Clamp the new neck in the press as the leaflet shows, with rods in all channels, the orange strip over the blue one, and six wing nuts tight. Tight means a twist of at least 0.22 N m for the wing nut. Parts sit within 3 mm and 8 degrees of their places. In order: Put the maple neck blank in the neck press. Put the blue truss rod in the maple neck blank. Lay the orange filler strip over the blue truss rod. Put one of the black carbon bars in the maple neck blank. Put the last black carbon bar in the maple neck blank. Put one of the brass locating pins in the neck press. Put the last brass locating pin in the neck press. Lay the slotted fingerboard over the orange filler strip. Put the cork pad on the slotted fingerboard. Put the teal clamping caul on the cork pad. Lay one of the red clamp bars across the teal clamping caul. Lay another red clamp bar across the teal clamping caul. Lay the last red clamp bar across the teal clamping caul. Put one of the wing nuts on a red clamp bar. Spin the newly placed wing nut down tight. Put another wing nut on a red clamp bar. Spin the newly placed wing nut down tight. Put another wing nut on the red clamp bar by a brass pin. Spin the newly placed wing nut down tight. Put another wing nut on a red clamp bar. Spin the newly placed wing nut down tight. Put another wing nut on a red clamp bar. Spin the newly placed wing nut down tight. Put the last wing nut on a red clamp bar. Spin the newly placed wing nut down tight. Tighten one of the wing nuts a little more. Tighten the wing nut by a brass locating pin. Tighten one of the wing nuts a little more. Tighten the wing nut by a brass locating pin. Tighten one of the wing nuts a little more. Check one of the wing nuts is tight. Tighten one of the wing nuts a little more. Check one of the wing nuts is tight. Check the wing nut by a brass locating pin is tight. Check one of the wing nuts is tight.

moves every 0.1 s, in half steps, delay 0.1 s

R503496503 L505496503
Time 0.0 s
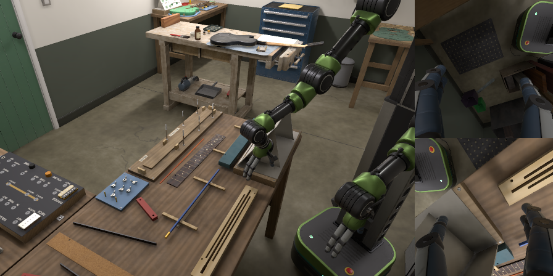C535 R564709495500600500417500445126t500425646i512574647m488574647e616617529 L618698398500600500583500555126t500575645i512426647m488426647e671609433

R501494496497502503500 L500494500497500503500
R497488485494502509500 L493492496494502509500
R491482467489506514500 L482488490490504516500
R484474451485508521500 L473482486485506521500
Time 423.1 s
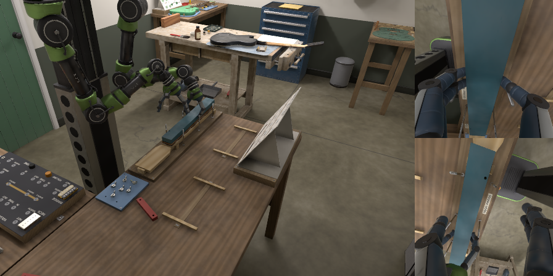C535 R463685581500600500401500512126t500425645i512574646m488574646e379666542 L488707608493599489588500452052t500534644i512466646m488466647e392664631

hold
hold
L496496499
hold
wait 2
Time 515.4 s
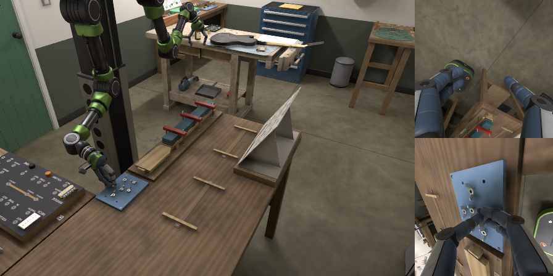C535 R407720483554578470431562538000t500491644i512503646m488510646e383656584 L489658769500600500600500502072t500545645i512457646m488456646e446649701

R496500499494500490500
hold
hold
hold
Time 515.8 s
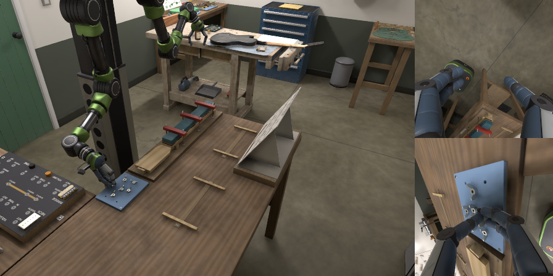C535 R406720483558574468435567535000t500491644i512503646m488510646e383656583 L489658769500600500600500502072t500545645i512457646m488456646e446649701

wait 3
R500502500
R502504500
hold
hold
R498500498
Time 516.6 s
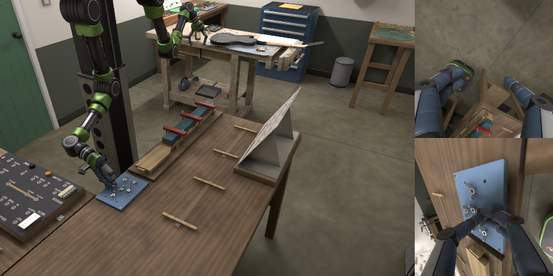C535 R407720483558574468435567535000t500491644i512503646m488510646e383656583 L489658769500600500600500502072t500545645i512457646m488456646e446649701

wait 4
R498502500
hold
R498504500
R498502498
hold
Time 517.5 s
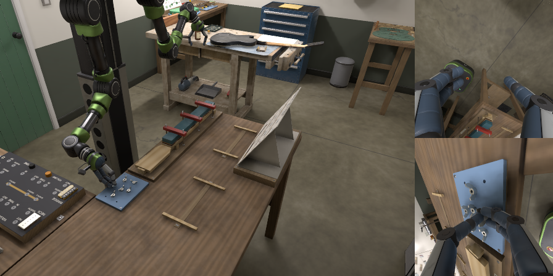C535 R407721483558574468435567535000t500491644i512503646m488510646e383656583 L489658769500600500600500502072t500545645i512457646m488456646e446649701

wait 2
Rt500502499i500499499m500497499
Rt500501500i500499500m500499500
Rt500499500i500502500m500501500
Rt500497500i500503500m500503500
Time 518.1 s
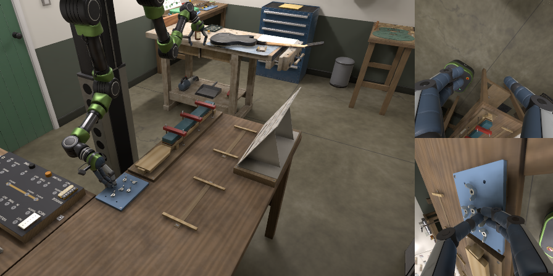C535 R407721483558574468435567535000t500491645i512503646m488510646e383656583 L489658769500600500600500502072t500545645i512457646m488456646e446649701

Rt500497500i500504500m500503500
Ri500503500
Rt500499500i500505500m500501500
hold
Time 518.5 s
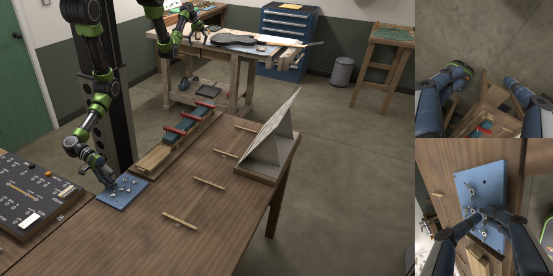C535 R407721483558574468435567535005t500488645i512507646m488513646e383656583 L489658769500600500600500502072t500545645i512457646m488456646e446649701

R498500500
hold
R496500501
Ri500503500m500499500
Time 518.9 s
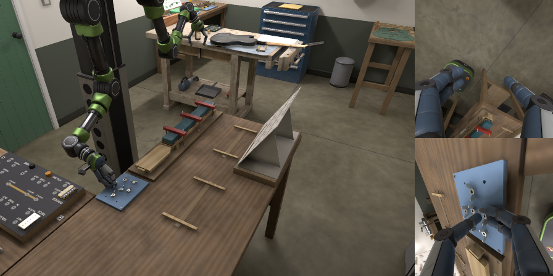C535 R407721483558574468435567535007t500488644i512510646m488513646e383656583 L489658769500600500600500502072t500545645i512457646m488456646e446649701

Rt500499500
Rt500499501
Ri500501501m500500501
Rt500499501
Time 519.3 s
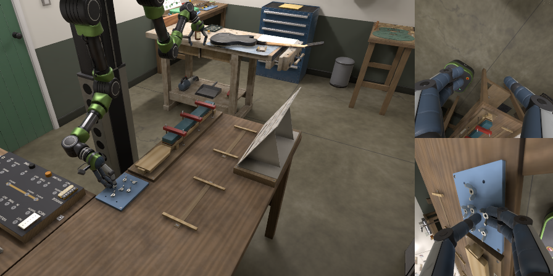C535 R406721483558574468435567535008t500487645i512513646m488512646e383656583 L489658769500600500600500502072t500545645i512457646m488456646e446649701

hold
R498500500
R494498501
R493494503502500500500
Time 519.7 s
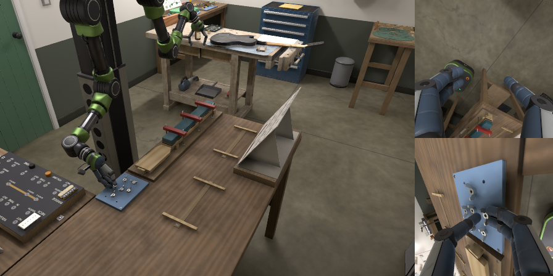C535 R406721483558574468435567535009t500486646i512513647m488513647e383656583 L489658769500600500600500502072t500545645i512457646m488456646e446649701

R493490503503500503500
R496486501505500507500
R496482501506500510500
R498480500507494516500
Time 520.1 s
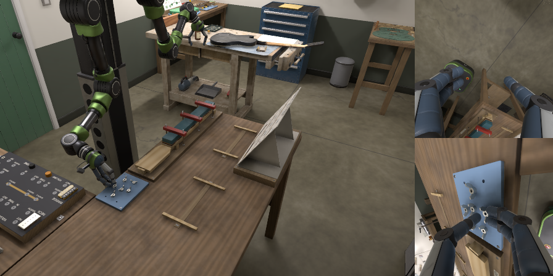C535 R405719484557576469433565537009t500486646i512513647m488513647e384656584 L489658769500600500600500502072t500545645i512457646m488456646e446649701

R498482498507486522500
R501484496508480528500
R501484496507476530500
R501486496507474530500
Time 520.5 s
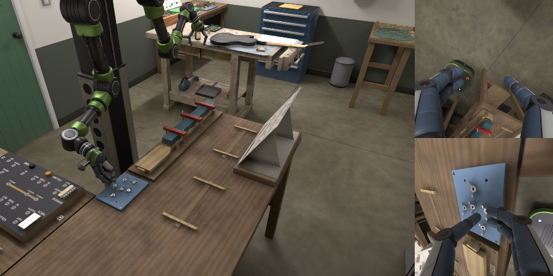C535 R405716484548584476422554533009t500486646i512513647m488513647e383656584 L489658769500600500600500502072t500545645i512457646m488456646e446649701

R503486497507474530500
R503486497507474530500
R503486495507472530500
R505488495507472530500
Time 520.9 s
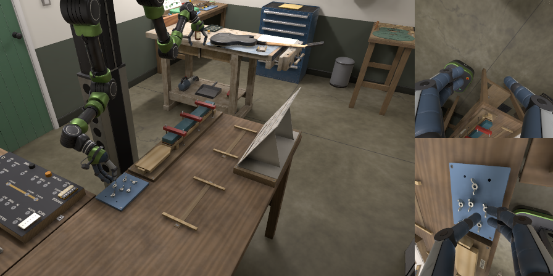C535 R406714484535593486410537522009t500486646i512513647m488513647e381657581 L489658769500600500600500502072t500545645i512457646m488456646e446649701

R506490493507472530500
R508490494507474532500
R508492494507474532500
R509492496507474530500
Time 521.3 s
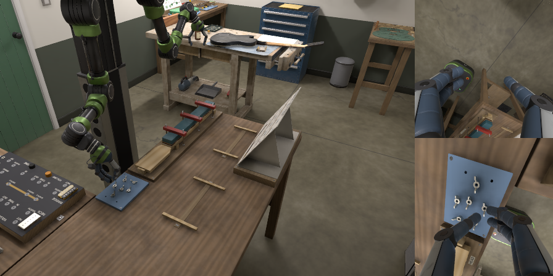C535 R407712483519598494402519508009t500486646i512513647m488513647e379658575 L489658769500600500600500502072t500545645i512457646m488456646e446649701

R509494496508476527500
R507496495507480522500
R505498495504484517500
R503498497504490511500
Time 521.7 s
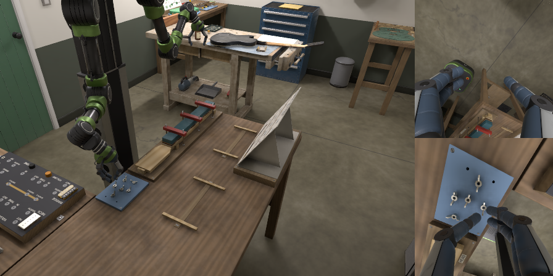C535 R408712483504600500400504496009t500486646i512513647m488513647e379658568 L489658769500600500600500502072t500545645i512457646m488456646e446649701

hold
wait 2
Rm500501500
Rt500492503i500508502m500508502
Rt500473506i500526505m500526505
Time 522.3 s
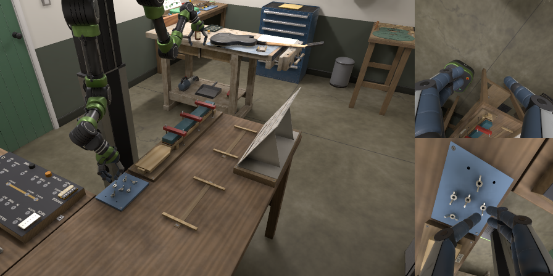C535 R408711482500600501400500492009t500486646i512513647m488513647e379658566 L489658769500600500600500502072t500545645i512457646m488456646e446649701

Rt500457504i500545503m500545503
Rt500449498i500549499m500549499
Rt500461494i500539495m500540495
Ri500523495
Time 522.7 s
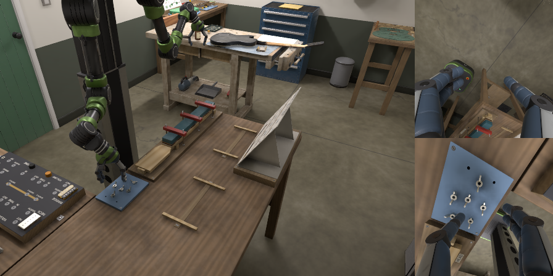C535 R408711482500600501400500492086t500448651i512551652m488551652e379658566 L489658769500600500600500502072t500545645i512457646m488456646e446649701

hold
hold
R500504500498500502500t500503500i500498499m500498499
R500508500498498502500t500512500i500489499m500489499
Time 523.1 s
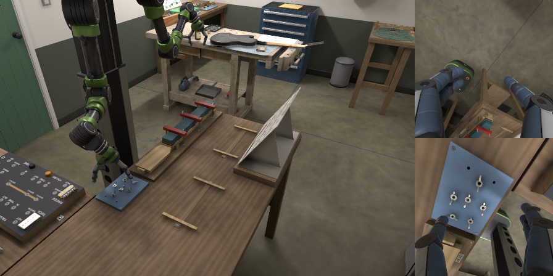C535 R408711482500600501400500492126t500426645i512573647m488573647e379658566 L489658769500600500600500502072t500545645i512457646m488456646e446649701

R500512502t500512500i500489500
R498512500t500511500i500489500m500489500
R498514500t500511500i500489500m500489500
R498516500t500511500i500489500m500488500
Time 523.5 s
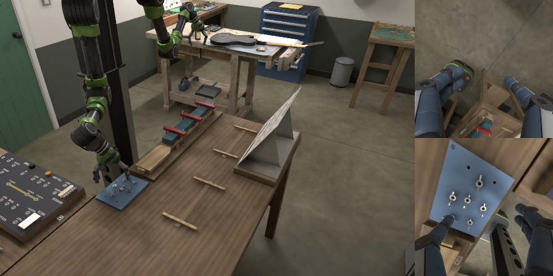C535 R408713483500600500400500492107t500438646i512562647m488562647e379658566 L489658769500600500600500502072t500545645i512457646m488456646e446649701

R498522500t500511500i500489500m500489500
R498524500t500511499i500489499m500489499
R498524500t500511495i500488495m500488494
R498524500t500511491i500488491m500488491
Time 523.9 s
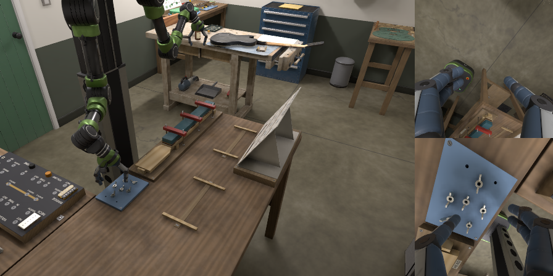C535 R408716483500600500400500492081t500450646i512549647m488549647e379658566 L489658769500600500600500502072t500545645i512457646m488456646e446649701

R498524500t500513485i500487485m500486485
R498524500t500512488i500489488m500489489
R498520500t500511492i500490493m500489493
R498518500t500510497i500490498m500490498
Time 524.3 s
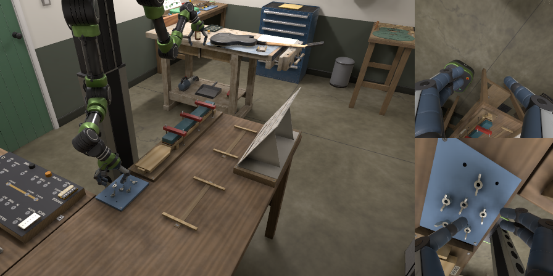C535 R408720483500600500400500492049t500466633i512532633m488532633e379658566 L489658769500600500600500502072t500545645i512457646m488456646e446649701

Rt500510499i500489499m500489499
Rt500506499i500494499m500494499
Rt500505500i500494500m500495500
R498500500t500502499i500499499m500499499
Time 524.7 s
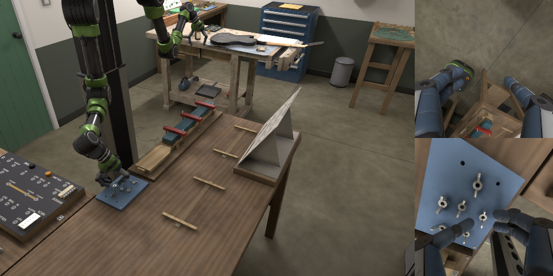C535 R408723483500600500400500492027t500477630i512521631m488521631e379658566 L489658769500600500600500502072t500545645i512457646m488456646e446649701

Rt500504498i500497499m500497499
Rt500501500i500499500m500499500
R498502500t500502501i500498501m500498501
R500504500t500501500i500499500m500499500
R502506500t500501500i500499500m500499500
R502508500
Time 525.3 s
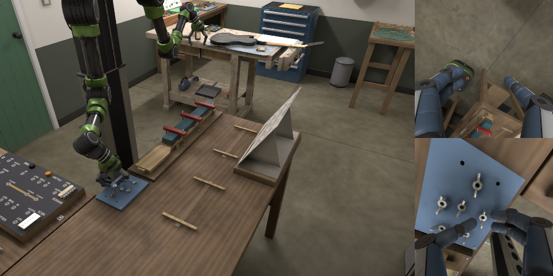C535 R408723483500600500400500492020t500481629i512518631m488518631e379658566 L489658769500600500600500502072t500545645i512457646m488456646e446649701

R502510500t500500501
R500512500
R498512500
R498510498
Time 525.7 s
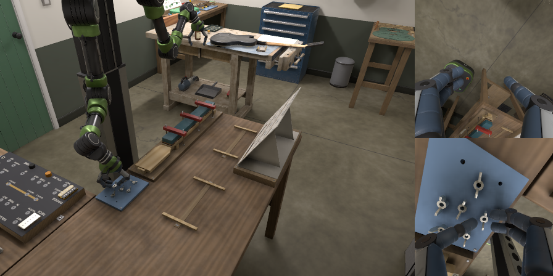C535 R409724483500600500400500492019t500481630i512518630m488518630e379658566 L489658769500600500600500502072t500545645i512457646m488456646e446649701

R498508498
R498506498
R498506500
hold
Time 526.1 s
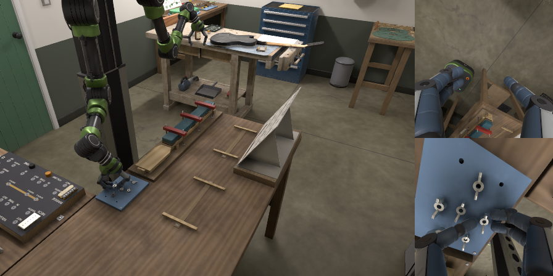C535 R409726483500600500400500492019t500481630i512518630m488518630e379658565 L489658769500600500600500502072t500545645i512457646m488456646e446649701

R498506502
R498500500
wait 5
Rt500505500i500495500m500495500
hold
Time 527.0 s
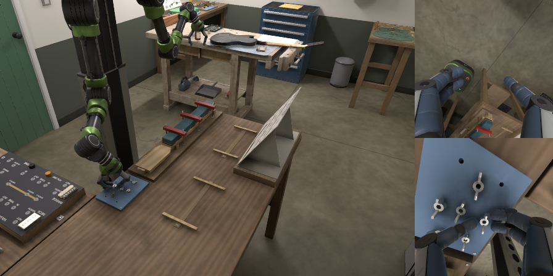C535 R409726483500600500400500492019t500481630i512518630m488518630e379658565 L489658769500600500600500502072t500545645i512457646m488456646e446649701

Rt500505500i500495500m500495500
Rt500505500i500495500m500495500
Rt500505500i500495500m500495500
Rt500505500i500495500m500495500
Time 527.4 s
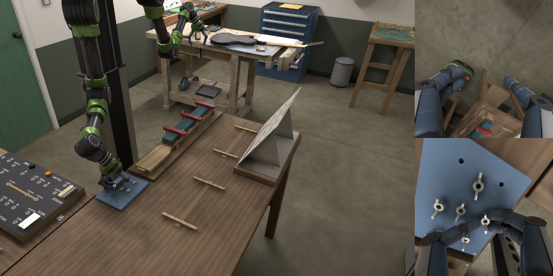C535 R409726483500600500400500492007t500488630i512512631m488512631e379658565 L489658769500600500600500502072t500545645i512457646m488456646e446649701

R498502500t500501499i500499499m500500499
Rt500503497i500498498m500499498
Rt500504496i500497497m500497497
R498500500t500504497i500497498m500497498
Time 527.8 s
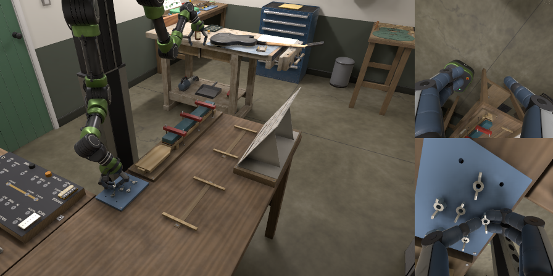C535 R409726483500600500400500492005t500489629i512511631m488511630e379658565 L489658769500600500600500502072t500545645i512457646m488456646e446649701

R498500500m500497499
Rt500503499
R498502500
hold
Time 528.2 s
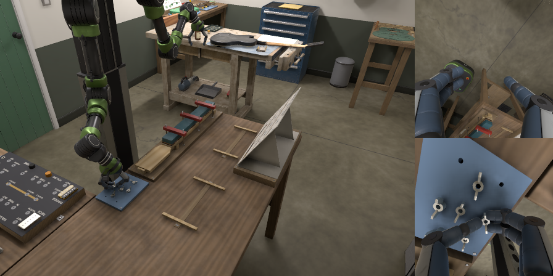C535 R409726483500600500400500492005t500489629i512511630m488511630e379658565 L489658769500600500600500502072t500545645i512457646m488456646e446649701

R498504500
hold
R498502500
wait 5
R498496500t500504498i500496499m500496499
R498490500t500506497i500495498m500495498
R498482500t500507496
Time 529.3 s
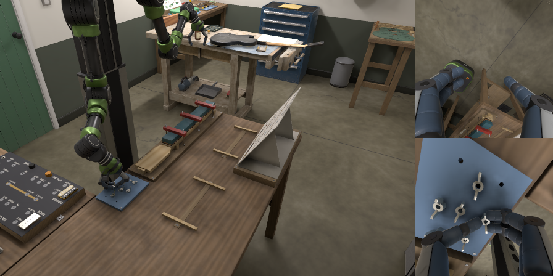C535 R409726483500600500400500492005t500489629i512511630m488510630e379658565 L489658769500600500600500502072t500545645i512457646m488456646e446649701

R498474500i500494497m500495497
R500464500500498500500
R507456504500492500500t500506497
R528448513500486500500
